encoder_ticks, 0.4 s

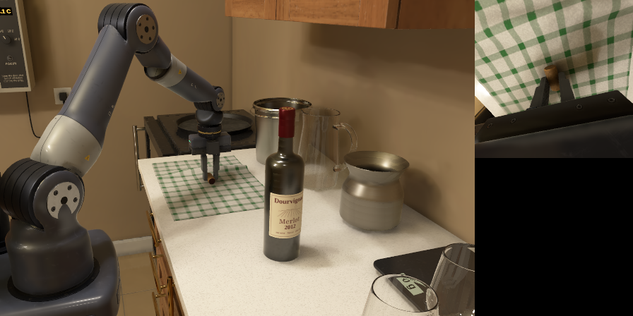R joints -40 46 73 0 61 -49, 457 337 22, 0 0 -100, 100 -1 0, 20. Torso joints 518. Camera 171 -780 480, 29 90 -33, 95 -31 1
1589,2573,2880,2048,2741,1488,20,518

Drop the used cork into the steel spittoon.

1612,2479,2922,2018,2717,1561,13,518
